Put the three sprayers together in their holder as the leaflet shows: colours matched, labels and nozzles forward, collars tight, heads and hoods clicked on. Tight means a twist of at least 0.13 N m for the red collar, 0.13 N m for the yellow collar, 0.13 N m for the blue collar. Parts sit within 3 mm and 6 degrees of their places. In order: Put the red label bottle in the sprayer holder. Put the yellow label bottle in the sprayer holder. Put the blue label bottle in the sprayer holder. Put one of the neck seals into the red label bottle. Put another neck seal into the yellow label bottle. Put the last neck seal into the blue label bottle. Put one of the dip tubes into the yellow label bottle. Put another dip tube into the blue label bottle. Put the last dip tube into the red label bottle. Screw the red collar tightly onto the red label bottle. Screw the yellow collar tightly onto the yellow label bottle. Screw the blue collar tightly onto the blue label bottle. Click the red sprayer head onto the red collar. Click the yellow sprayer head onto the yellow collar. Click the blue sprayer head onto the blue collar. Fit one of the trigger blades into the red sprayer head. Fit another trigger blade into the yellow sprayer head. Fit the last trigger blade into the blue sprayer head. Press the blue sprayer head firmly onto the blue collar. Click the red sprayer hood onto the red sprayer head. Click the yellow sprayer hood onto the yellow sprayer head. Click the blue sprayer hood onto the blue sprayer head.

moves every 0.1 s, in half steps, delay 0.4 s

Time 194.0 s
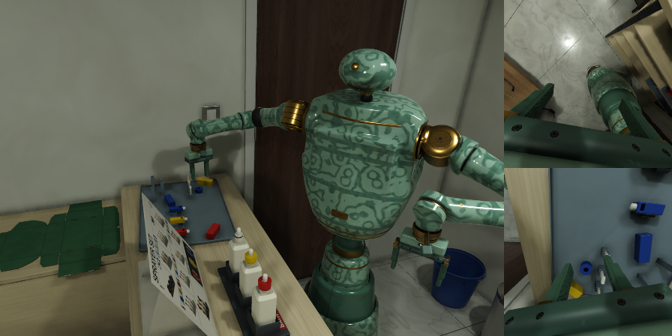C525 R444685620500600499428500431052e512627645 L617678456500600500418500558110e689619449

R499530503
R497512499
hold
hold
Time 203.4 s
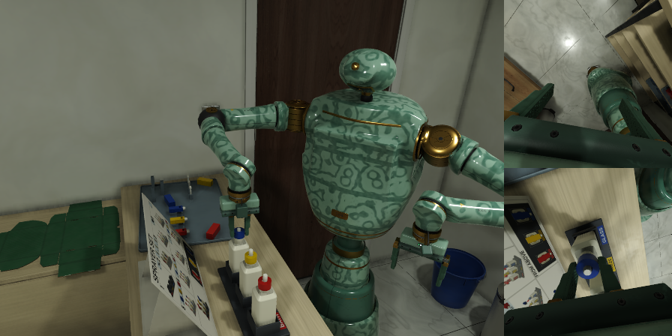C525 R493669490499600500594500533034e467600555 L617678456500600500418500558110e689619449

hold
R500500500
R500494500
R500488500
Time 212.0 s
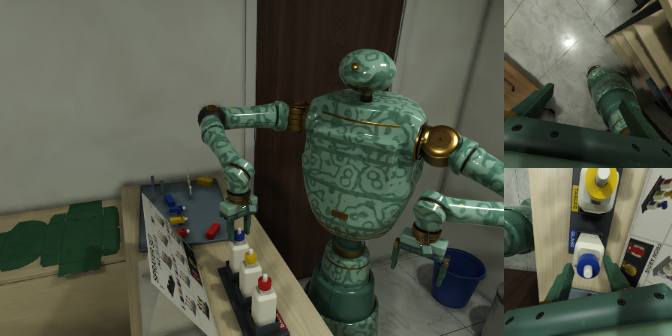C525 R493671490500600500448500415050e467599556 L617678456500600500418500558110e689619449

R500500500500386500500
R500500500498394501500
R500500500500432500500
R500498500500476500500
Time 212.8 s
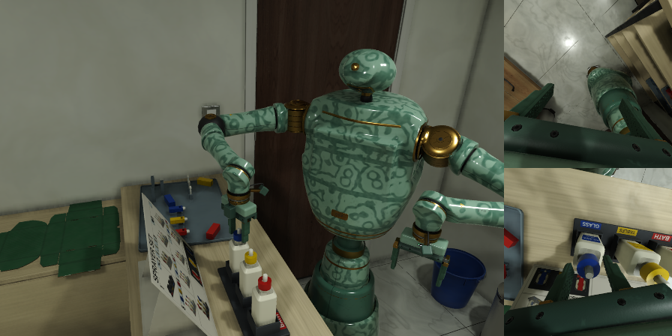C525 R493671490500600500570500429050e467606557 L617678456500600500418500558110e689619449

hold
R500500500500508500500
R501500502500544500500
R501500502500584500500
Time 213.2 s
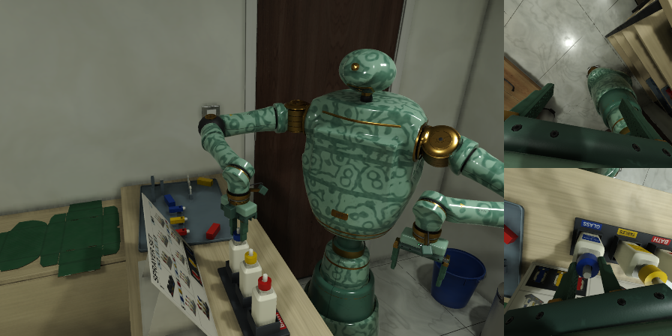C525 R493671490500600500570500429033e467606557 L617678456500600500418500558110e689619449

R501500502500604500500
R500500500500608500500
R501500502500608500500e502476495
R501500502500606500500
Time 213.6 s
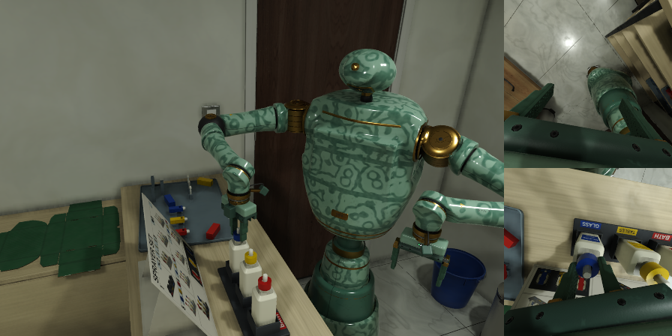C525 R493671490500600500554500416033e467604557 L617678456500600500418500558110e689619449

R501500502498606501500
R501500502500608500500
R500500500500608500500
R500502500500608500500
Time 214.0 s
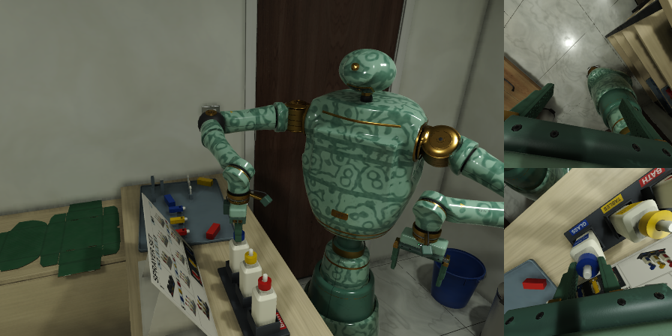C525 R493671490500600500478500402033e467600556 L617678456500600500418500558110e689618449

R502500499500606500500
R502500499498608501500
R502500499498608501500e506474490
R500500500500608500500
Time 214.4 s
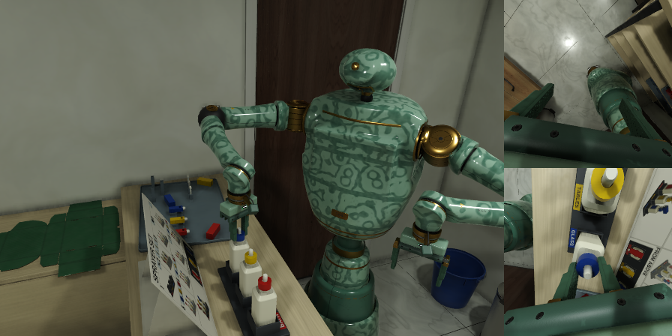C525 R492671490500600500415500447033e467596555 L617678456500600500418500558110e689619449

R500500500500610500500
R500500500500606500500
R500500500500608500500
R500500500500608500500
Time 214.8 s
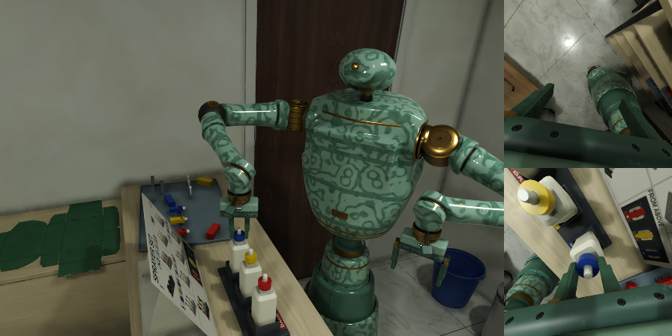C525 R493671490500600500403500523033e468591553 L617678456500600500418500558110e689618449

R500500500500610500500
R502500499501600502500
R500500500501564502500
R500500500500524500500
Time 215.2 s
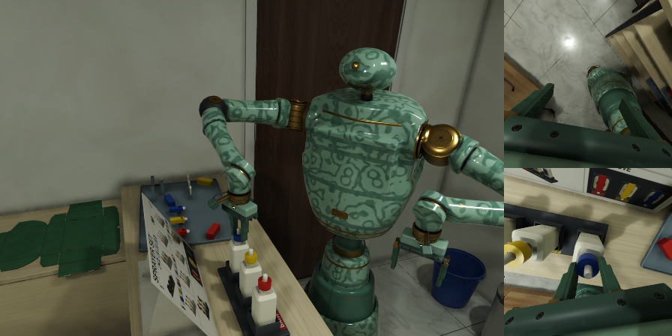C525 R493671490501600500456500590033e469587552 L617678456500600500418500558110e689618449

hold
hold
R500498500500494500500
R500498500500486500519
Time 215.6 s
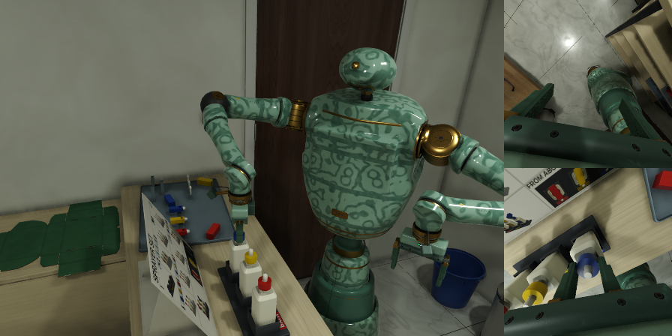C525 R493671490500600500501500600033e471584551 L617678456500600500418500558110e689618449

R500498500500488500500
hold
hold
hold
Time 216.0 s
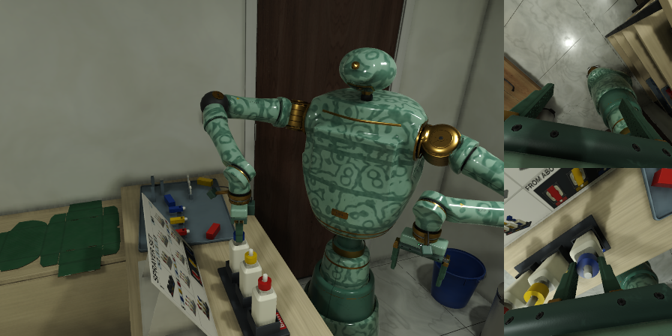C525 R493671490500600500497500600050e470584551 L617678456500600500418500558110e689618449

hold
R501482502e504482503
R499460503
R495438507
R485428515500498500486
R462448534500496500500
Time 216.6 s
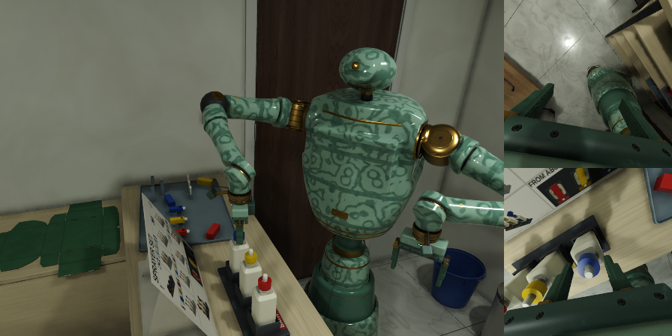C525 R493671490500600500495500600052e471583551 L617678456500600500418500558110e689618449

R440476553500494500500e479512575
R424496566502494499500e474538587
R416502572502492499500e480536590
R413504574501492502500
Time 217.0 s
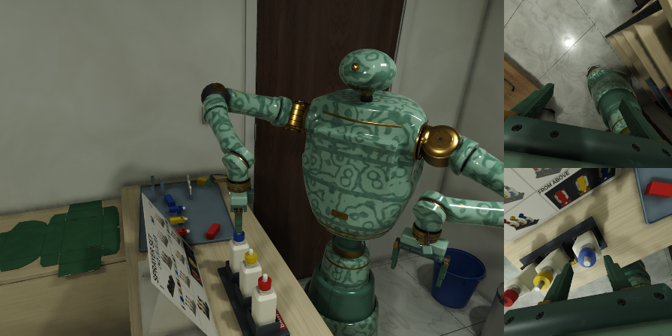C525 R489657493500600499494501600038e470577559 L617678456500600500418500558110e689619449

R414504573501492502500
R417504574501492502500
R413502574500492500500e503536578
R413502574501492502500e505538565
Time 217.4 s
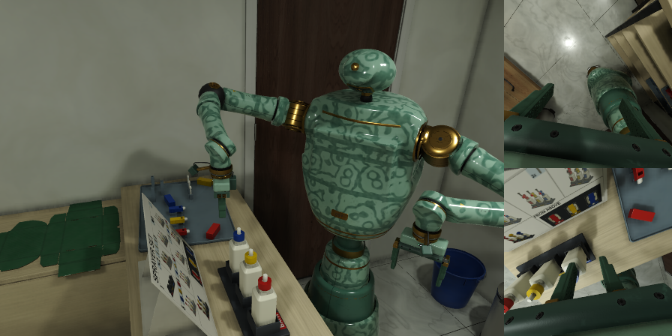C525 R474657506501600499489501599038e466584578 L617678456500600500418500558110e689619449

R413506571503492501500
R415506570503492501500
R415508570501492502500
R424530566501494502500
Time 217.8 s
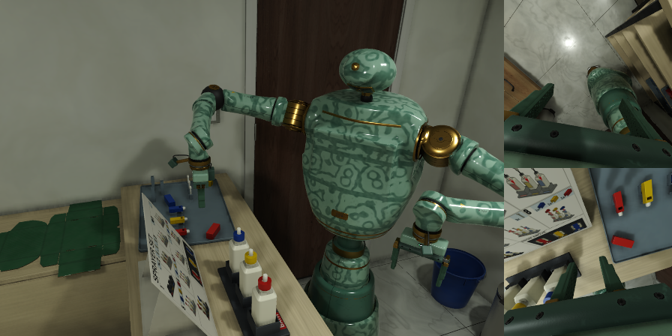C525 R454658523500600499482501598038e466591594 L617678456500600500418500558110e689619449

R439558555501496502500
R465586532
R486604512501498502500
R497608499e491516471
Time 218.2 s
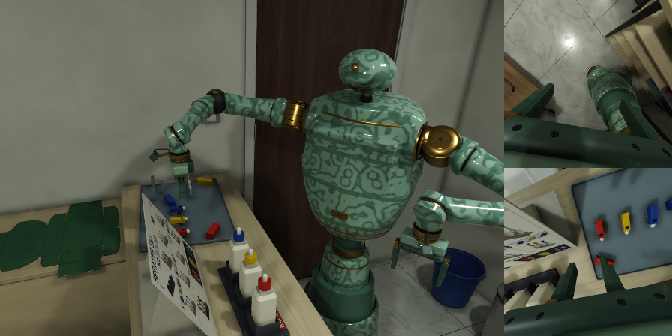C525 R438659536500600500477501597038e468595602 L617678456500600500418500558110e689619449

R499600498e490514464
R499586498e494518472
R502570499498500501500e496526480
R502548499e498522488
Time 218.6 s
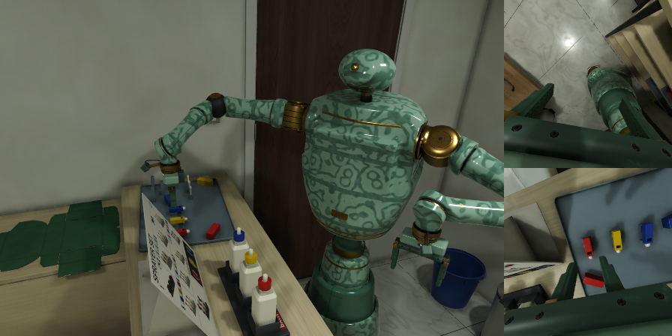C525 R432678542501600501475500597038e467600599 L617678456500600500418500558110e689619449

R501528497e500516496
R501512497e500506496
Re500504500
hold
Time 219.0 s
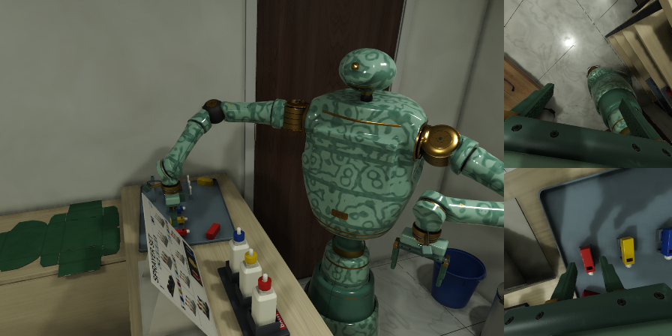C525 R432695542501600501475500597038e466604594 L617678456500600500418500558110e689619449

hold
R502510499
R502524499
R502530499
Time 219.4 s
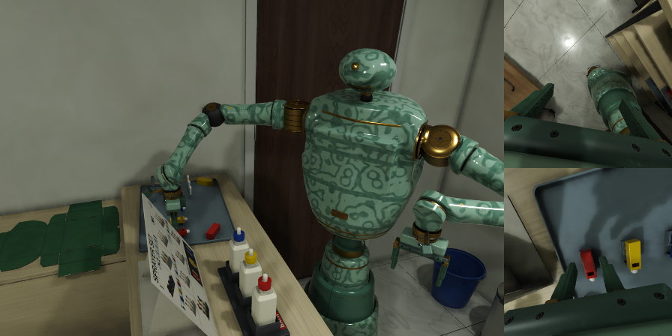C525 R432698542500600500475500597038e466605593 L617678456500600500418500558110e689619449

R500528500
R502522499
R500514500
R500506500
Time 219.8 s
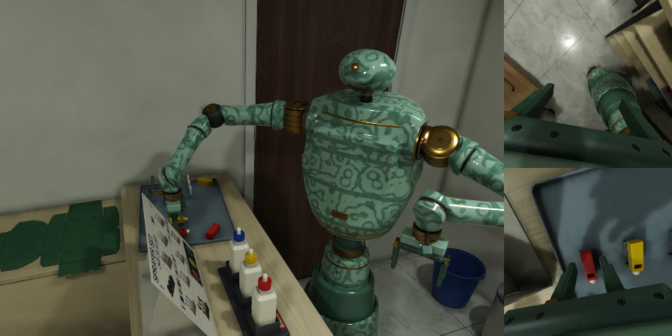C525 R432702541500600500476500597038e465607592 L617678456500600500418500558110e689619449

hold
hold
R500498500500498500462
hold
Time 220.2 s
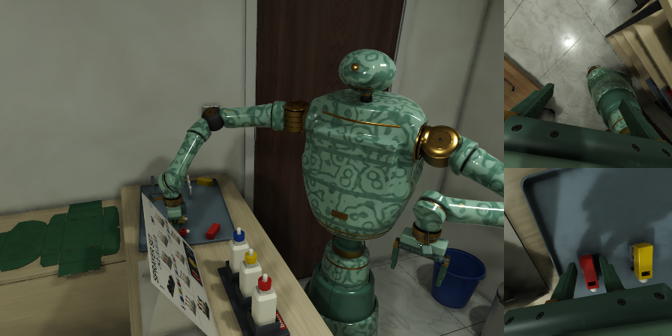C525 R432705541500600500475500597038e465608590 L617678456500600500418500558110e689619449

hold
hold
R502494499
R500482500
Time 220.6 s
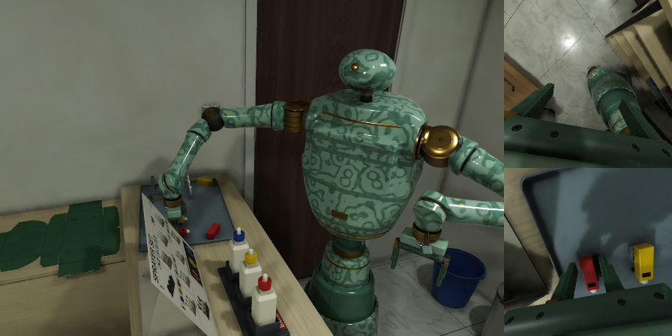C525 R432705541500600500475500597019e465608590 L617678456500600500418500558110e689619449

R500470500
R500464500
R500468500
R502476499
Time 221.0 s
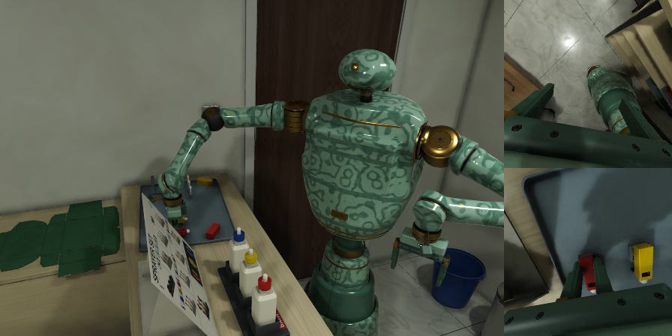C525 R432704541500600500475500597019e465608591 L617678456500600500418500558110e689619449

R502486499
R500494500
hold
hold
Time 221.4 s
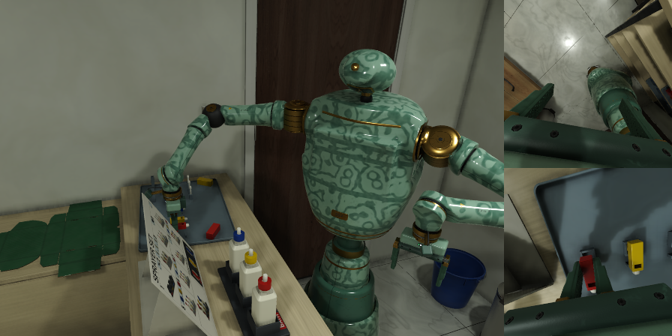C525 R432697541500600500475500597019e466606593 L617678456500600500418500558110e689619449

hold
R500480500
R498456501
R500426500e504470520
R504404498e507468526
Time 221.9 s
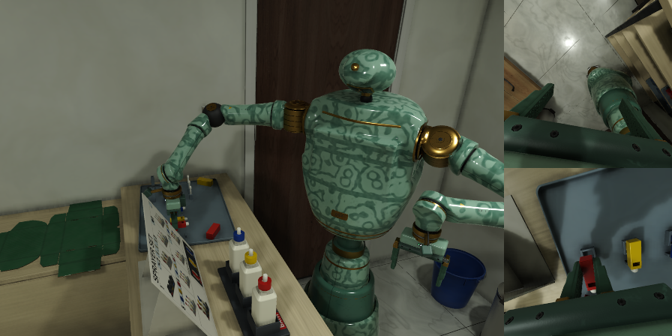C525 R432697541500600500475500597019e466605593 L617678456500600500418500558110e689619449

R503392496
R506390494
R520396478
R535404459
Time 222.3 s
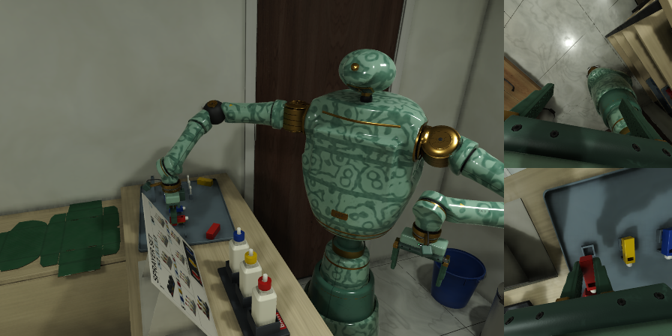C525 R431685541500600500475500597019e467600598 L617678456500600500418500558110e689618449

R548416441502498499500
R557428429
R564448420500498500500e492464447
R568464416500498500500
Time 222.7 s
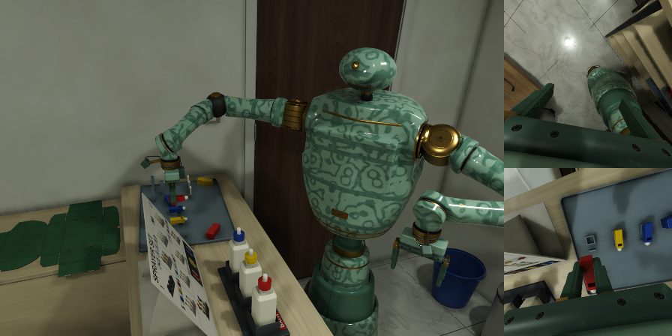C525 R434663538500600500475500597019e468596601 L617678456500600500418500558110e689618449

R571480412
R575494408499498498500
R574504409499496498500
R572506409
